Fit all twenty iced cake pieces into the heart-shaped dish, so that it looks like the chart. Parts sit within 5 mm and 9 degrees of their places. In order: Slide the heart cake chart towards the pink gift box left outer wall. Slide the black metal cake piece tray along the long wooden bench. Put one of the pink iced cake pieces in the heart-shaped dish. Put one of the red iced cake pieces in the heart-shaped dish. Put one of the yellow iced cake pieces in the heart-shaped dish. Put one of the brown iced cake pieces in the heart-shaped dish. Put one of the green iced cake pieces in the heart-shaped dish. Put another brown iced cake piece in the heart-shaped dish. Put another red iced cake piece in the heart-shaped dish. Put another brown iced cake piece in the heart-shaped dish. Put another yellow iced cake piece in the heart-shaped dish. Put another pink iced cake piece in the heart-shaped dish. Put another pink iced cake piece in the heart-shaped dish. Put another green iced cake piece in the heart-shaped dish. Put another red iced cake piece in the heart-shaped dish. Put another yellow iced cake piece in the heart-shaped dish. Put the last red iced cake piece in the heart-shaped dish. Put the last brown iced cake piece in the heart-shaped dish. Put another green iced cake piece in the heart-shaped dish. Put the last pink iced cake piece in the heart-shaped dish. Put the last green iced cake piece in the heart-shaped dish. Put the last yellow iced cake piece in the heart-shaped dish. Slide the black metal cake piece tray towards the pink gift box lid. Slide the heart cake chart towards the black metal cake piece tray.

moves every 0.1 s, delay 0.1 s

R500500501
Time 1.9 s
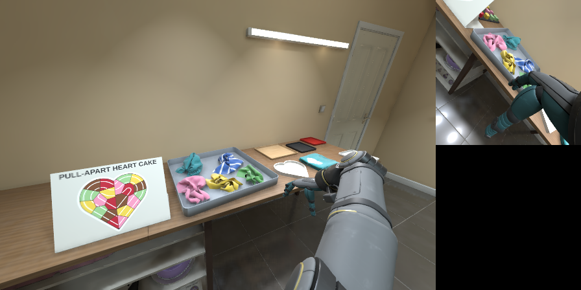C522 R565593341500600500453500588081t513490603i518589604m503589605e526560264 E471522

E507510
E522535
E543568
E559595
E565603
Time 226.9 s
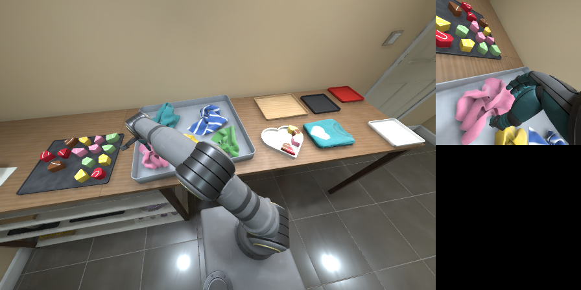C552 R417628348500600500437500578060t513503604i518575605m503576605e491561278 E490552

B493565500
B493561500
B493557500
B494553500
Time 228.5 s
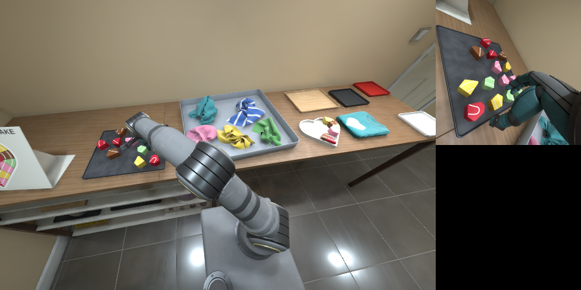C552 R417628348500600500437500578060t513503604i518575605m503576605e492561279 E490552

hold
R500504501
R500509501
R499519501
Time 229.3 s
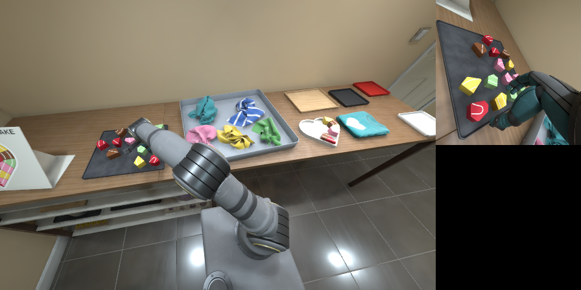C552 R416635349500600500437500578060t513503604i518575605m503576605e489563280 E490552

R500544501
R501535501
R501525501
hold
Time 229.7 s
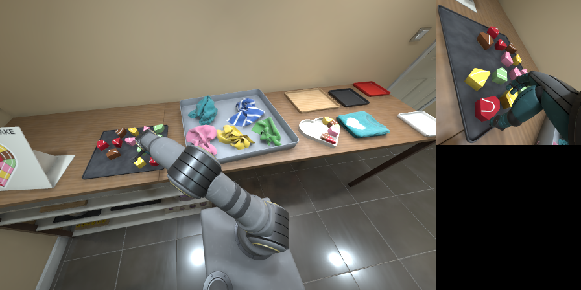C552 R415649349500600500437500578060t513503604i518575605m503576605e485568282 E490552

hold
R501502500
hold
hold
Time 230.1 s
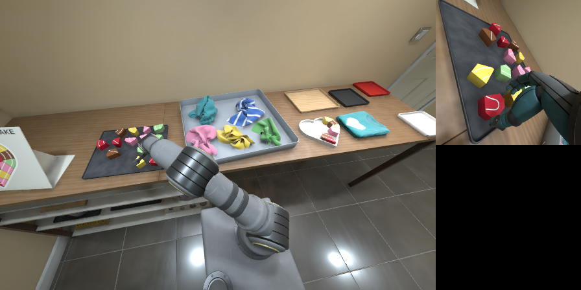C552 R415653349500600500437500578060t513503604i518575605m503576605e484569282 E490552

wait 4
R500499501
hold
hold
hold
R501500500
R501502500500499500500
R502505501
R502509502
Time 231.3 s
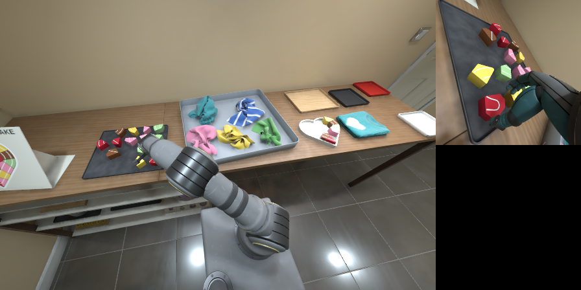C552 R415653349500600500437500578060t513503604i518575605m503576605e484569283 E490552

R502512502
R501514502
R501514502500499500500
R501513501
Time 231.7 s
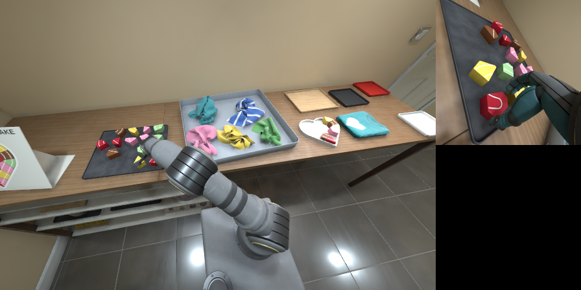C552 R415656349500600500437500577060t513503604i518575605m503576605e483571284 E490552

R501510501
R501507500
hold
R501502500
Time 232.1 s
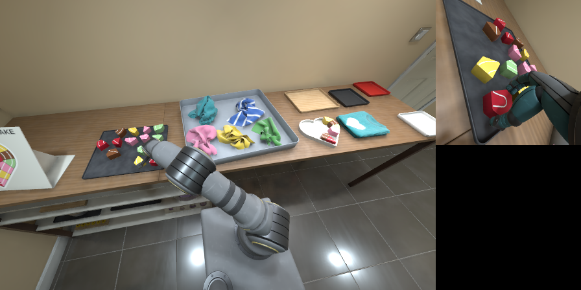C552 R415660349500600500436500577060t513503604i518575605m503576605e482572285 E490552

hold
hold
hold
Rt500503500i500497500m500497500
Rt500505500i500495500m500495500
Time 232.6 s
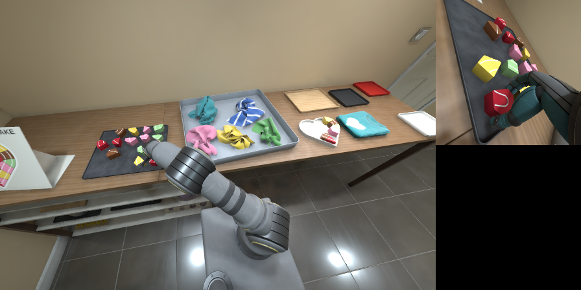C552 R415660349500600500436500577060t513503604i518575605m503576605e482572285 E490552

Rt500505500i500495500
Rt500505500i500495500m500495500
Rt500505500i500495500m500495500
Rt500501500i500499500m500495500
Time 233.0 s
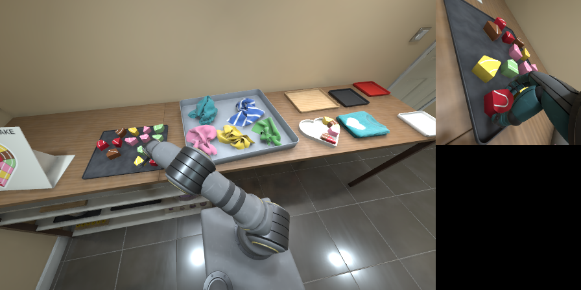C552 R415660349500600500436500577049t513508604i518570605m503570605e482572285 E490552

Rt500499500m500495500
Rt500504500i500498500m500499500
Rt500508500i500496500
hold
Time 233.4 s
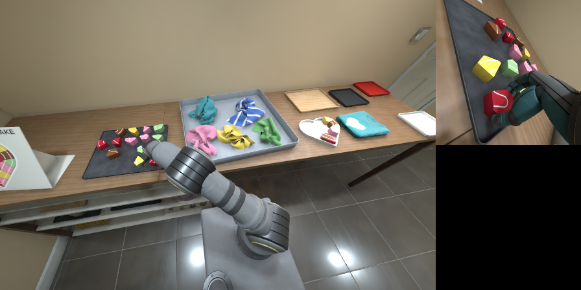C552 R415660349500600500436500577048t513507604i518569605m503567606e482572285 E490552

hold
R501496501i500496500m500498500
R501491501
R501480501m500497499
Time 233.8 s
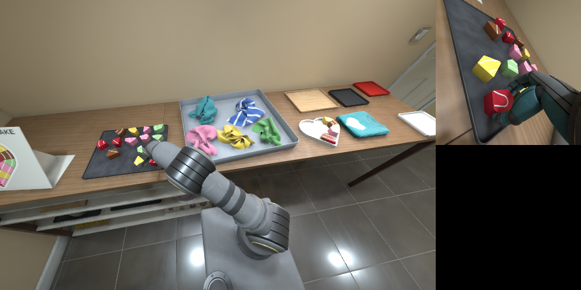C552 R415660349500600500436500577047t512509605i518569605m503568606e482572285 E490552

R501470500
R501460500
R501453500
R500448501
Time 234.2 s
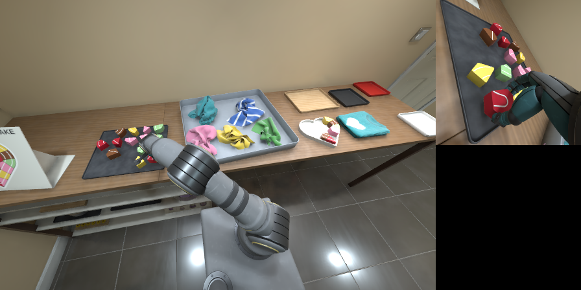C552 R415651349500600500436500577047t512509605i518569605m503568605e484569284 E490552

R500446501
R500449500
R501455500
R502465500
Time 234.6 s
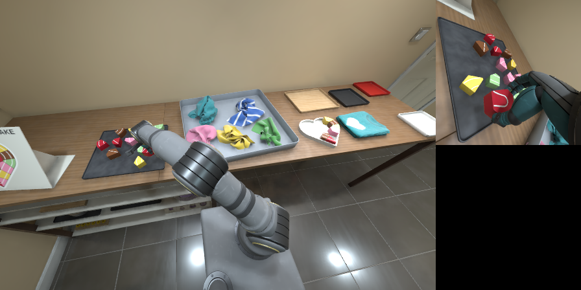C552 R415636349500600500436500577047t512509605i518569605m503568605e488564281 E490552

R502475500
hold
hold
R501497501
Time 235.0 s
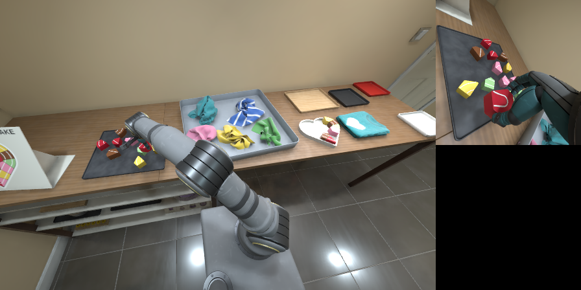C552 R415628349500600500436500577047t512509605i518569605m503568605e491562280 E490552

hold
hold
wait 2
B500496500
B500488500
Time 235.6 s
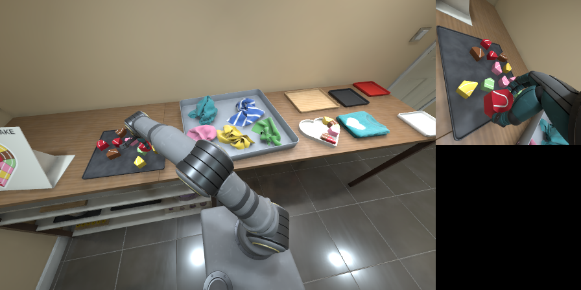C552 R415628349500600500436500577047t512509605i518569605m503568605e491562280 E490552

B500478500
B500468500
B499459500
B499451500
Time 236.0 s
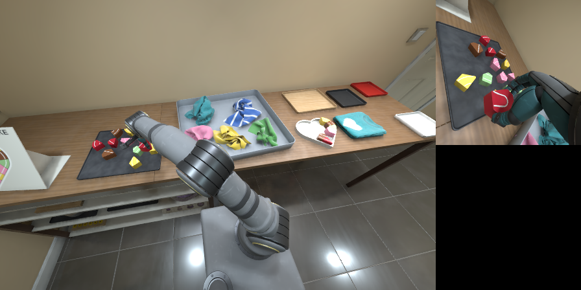C552 R416628350500600500436500577047t512509605i518569605m503568605e492562280 E490552

B499445499
B500439499
B499434500
B499429500
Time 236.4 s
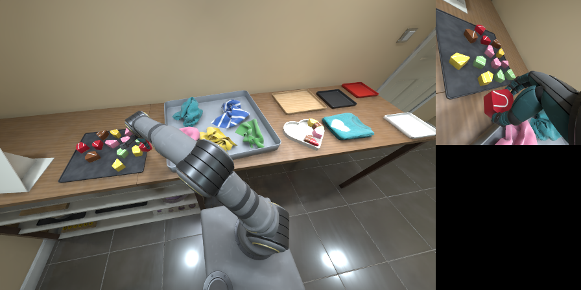C552 R416628350500600500436500577047t512509605i518569605m503568605e491562280 E490552

B499427500
R501499500 B500425499
B499425499
B499426500
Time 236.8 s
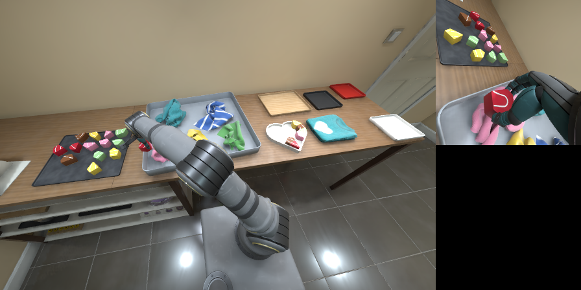C552 R415628350500600500436500577047t512509605i518569605m503568605e491562280 E490552

B499429500
B499433500
B499438500
B500444500
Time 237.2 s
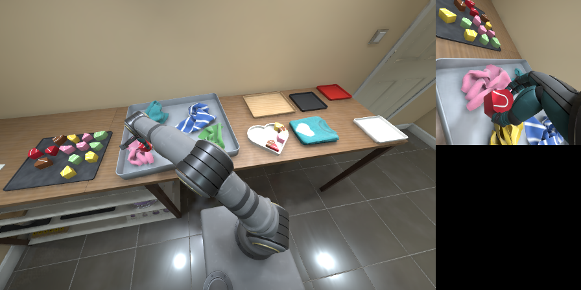C552 R415628349500600500436500577047t512509605i518569605m503568605e490562280 E490552

B500450499
Rt501506500i499496500m501499500 B500458499
B499467500
B500476500
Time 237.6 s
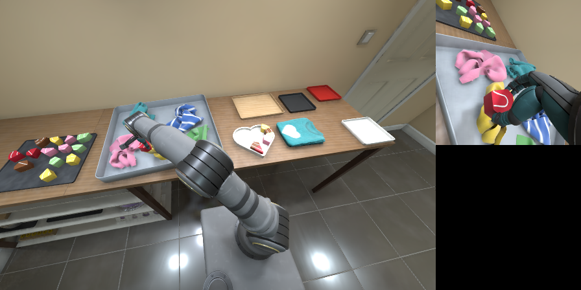C552 R415628349500600500436500577047t512509605i518569605m503568605e490562280 E490552

B500485500
hold
hold
hold
